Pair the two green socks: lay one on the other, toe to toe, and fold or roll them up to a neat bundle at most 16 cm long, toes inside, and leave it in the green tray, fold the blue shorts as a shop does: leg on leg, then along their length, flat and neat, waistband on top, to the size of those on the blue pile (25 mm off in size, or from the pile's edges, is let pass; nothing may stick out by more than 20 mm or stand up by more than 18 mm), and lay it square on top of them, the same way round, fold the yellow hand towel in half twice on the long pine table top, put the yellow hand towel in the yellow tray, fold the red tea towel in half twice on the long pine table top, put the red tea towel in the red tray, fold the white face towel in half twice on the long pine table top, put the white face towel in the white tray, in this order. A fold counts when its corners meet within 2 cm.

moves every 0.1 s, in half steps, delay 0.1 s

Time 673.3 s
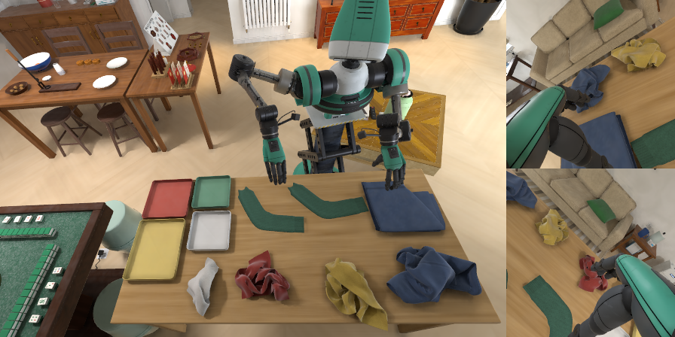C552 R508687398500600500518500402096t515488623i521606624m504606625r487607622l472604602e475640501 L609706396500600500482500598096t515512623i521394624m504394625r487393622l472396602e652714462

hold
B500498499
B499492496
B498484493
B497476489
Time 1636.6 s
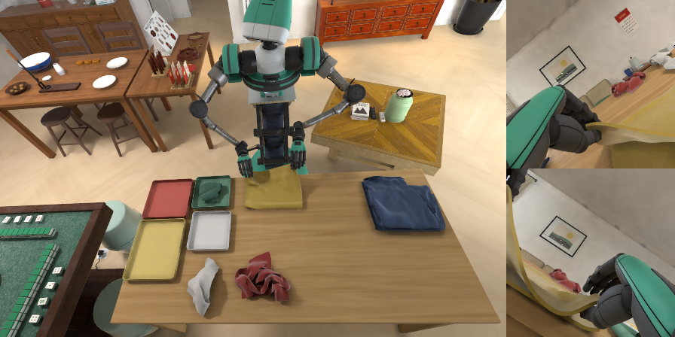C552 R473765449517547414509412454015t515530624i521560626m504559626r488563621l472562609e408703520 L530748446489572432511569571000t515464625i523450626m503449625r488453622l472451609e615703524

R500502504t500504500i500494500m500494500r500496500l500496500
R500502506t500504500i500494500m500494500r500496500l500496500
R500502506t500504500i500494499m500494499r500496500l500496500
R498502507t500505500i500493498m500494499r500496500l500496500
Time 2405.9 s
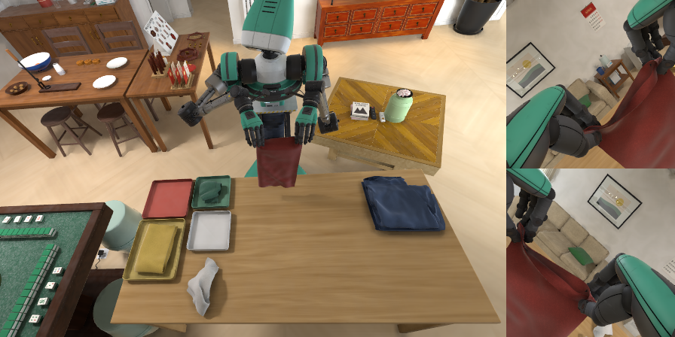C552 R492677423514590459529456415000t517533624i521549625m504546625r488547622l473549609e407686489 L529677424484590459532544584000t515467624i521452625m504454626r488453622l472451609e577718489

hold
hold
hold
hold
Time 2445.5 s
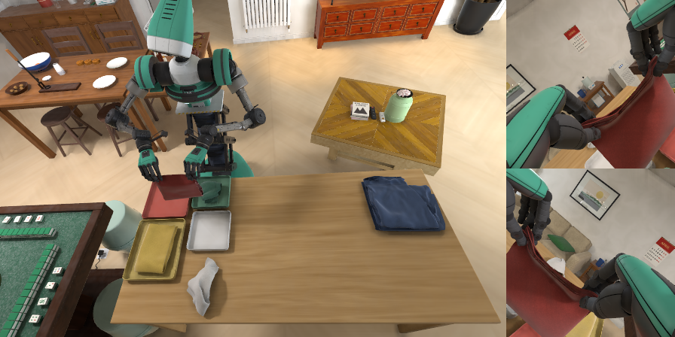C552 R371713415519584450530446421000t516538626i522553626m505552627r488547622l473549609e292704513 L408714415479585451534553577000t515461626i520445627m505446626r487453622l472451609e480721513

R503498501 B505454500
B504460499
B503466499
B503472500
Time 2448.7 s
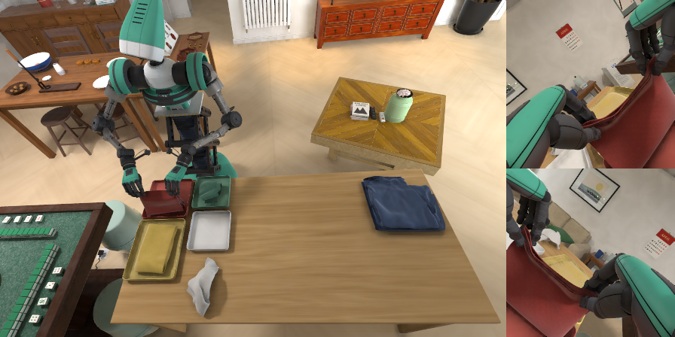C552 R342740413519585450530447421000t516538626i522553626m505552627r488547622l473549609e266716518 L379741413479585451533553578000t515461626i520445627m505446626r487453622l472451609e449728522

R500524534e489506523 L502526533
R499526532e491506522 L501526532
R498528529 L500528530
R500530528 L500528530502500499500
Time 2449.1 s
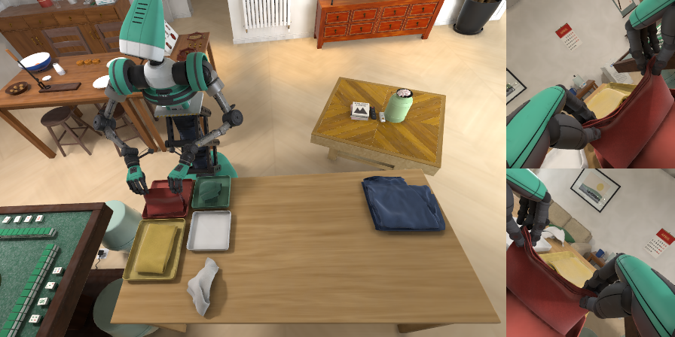C552 R342746421519585450530447421000t516538626i522553626m505552627r488547622l473549609e265718523 L379747420479584451533554578000t515461626i520445626m505446626r487453622l472451609e450731529

R500528528 L500528530
R500528528 L502528527
R500530528 L501530525
R499532526 L501530525
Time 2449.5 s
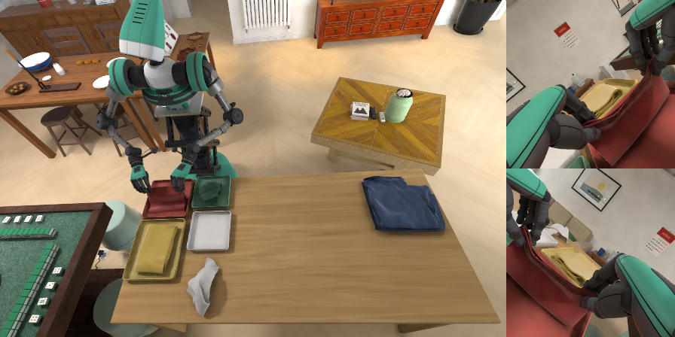C552 R342752426519585450530447421000t516538626i522553626m505552627r488547622l473549609e265721529 L380753427479585451533553578000t515461626i520445627m505446626r487453622l472451609e450733535

R499532526 L501532525
R500532523 L501532525
R500532523 L502532523
R500532523 L501532521
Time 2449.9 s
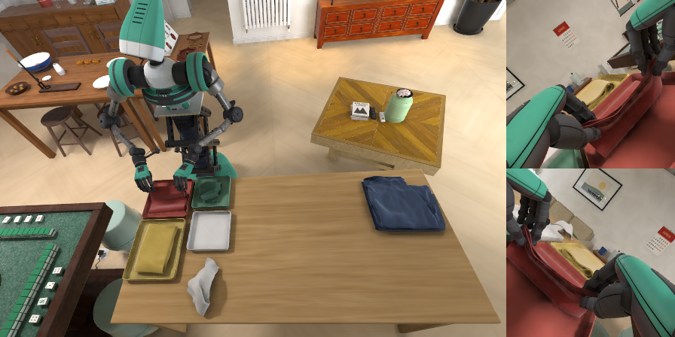C552 R343759432519585450530447421000t516538626i522553626m505552627r488547622l473549609e266724535 L380760432479585451533553578000t515461626i520445627m505446626r487453622l472451609e449734542

R499530520 L501530519
R499524515 L500524517
R500518511 L500516513
R500510506 L500510506
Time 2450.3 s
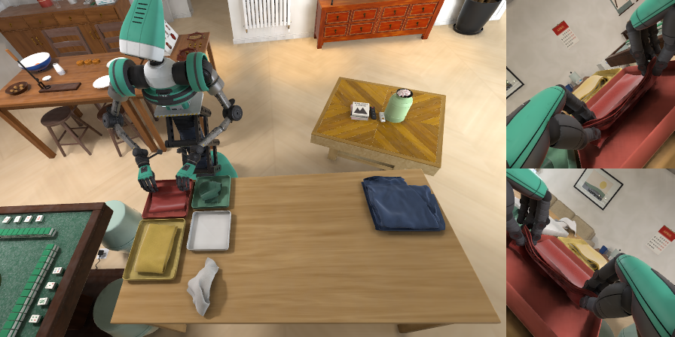C552 R343765436519585450530447421000t516538626i522553626m505552627r488547622l473549609e267727540 L380766436479585451533553578001t515461626i520445627m505446626r487453622l472451609e448735547

L501504502
hold
R498500501
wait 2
L501500502
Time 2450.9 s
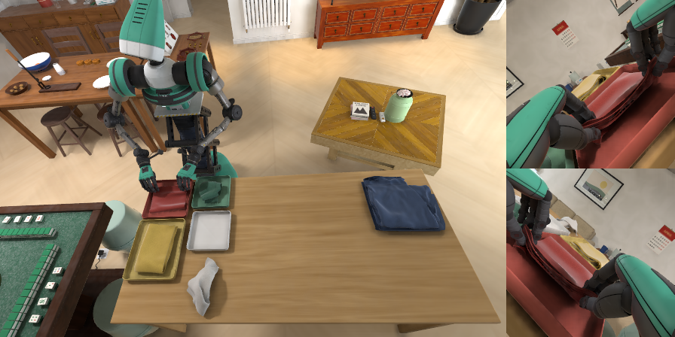C552 R343767437519585450530447421000t516538626i522553626m505552627r488547622l473549609e267727541 L380767437479585451533553578001t515461626i520445627m505446626r487453622l472451609e448736548

R500500500503500501500
L501500504502500499500
R501500502503500501500 L500502506504500499500
R501500502504500500500 L501502508504500499500
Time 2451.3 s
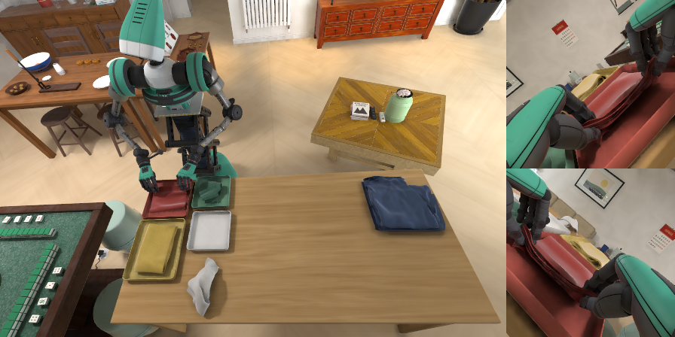C552 R343767437519585451531448420000t516538626i522553626m505552627r488547622l473549609e267727540 L380767438480585452533552578001t515461626i520445627m505446626r487453622l472451609e448736548

R501500502505500502500 L502502510504500499500
L500502511506500498500
R499500503505500502500 L500502511506500498500
L501500508506500498500
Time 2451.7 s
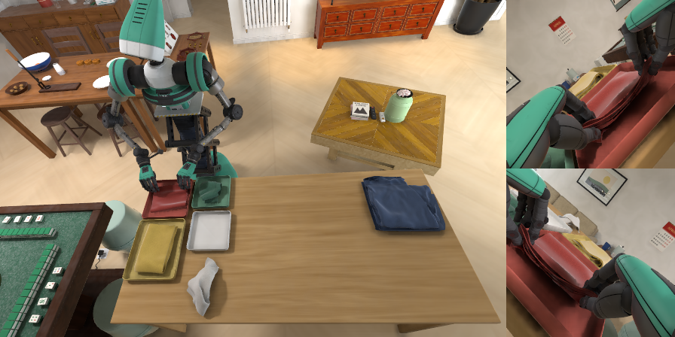C552 R343767438518587454531450419000t516538626i522553626m505552627r488547622l473549609e267726539 L380768440480587455534549580001t515461626i520445627m505446626r487453622l472451609e449735548

R501500502503500501500 L501502508
R501500502503500501500 L500500506
L500500504501500497500
R500500500
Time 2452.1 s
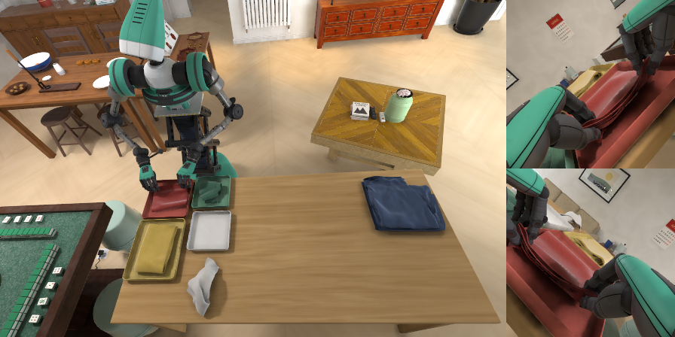C552 R343767438517588456531453418000t516538626i522553626m505552627r488547622l473549609e266725538 L380768441481588456534548581001t515461626i520445627m505446626r487453622l472451609e449735549

Le506498493
hold
hold
L502500499
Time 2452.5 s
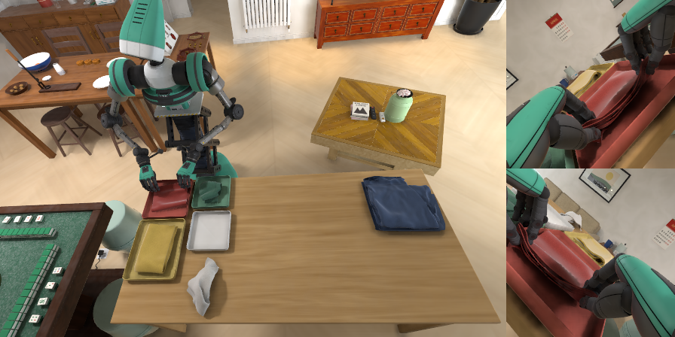C552 R343767438517588456531453418000t516538626i522553626m505552627r488547622l473549609e266725538 L380768441482588456534547581001t515461626i520445627m505446626r487453622l472451609e450735548

L501500497498500501500
R497500499498500501500 L500502494
R497500499496500500500 L501502491496500501500
R499500498495500498500 L500502489494500502500
R499500496495500498500 L500502489493500503500
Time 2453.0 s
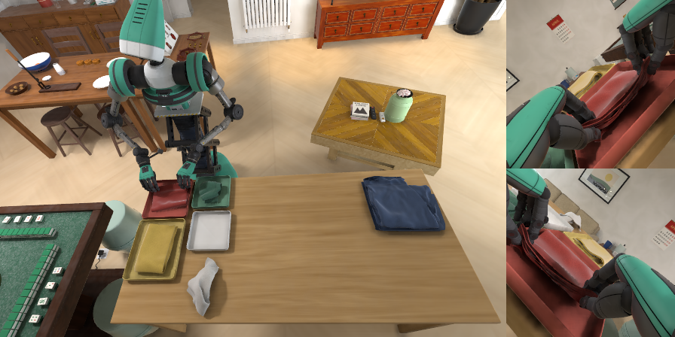C552 R343767438517587455531451418000t516538626i522553626m505552627r488547622l473549609e266726539 L380768440481587455534549580001t515461626i520445626m505446626r487453622l472451609e450735548

R499502496495500498500 L500502487493500503500
R499502496495500498500 L500502487493500503500
R497500497496500500500 L500502487493500503500
R497500499496500500500 L500500487494500502500
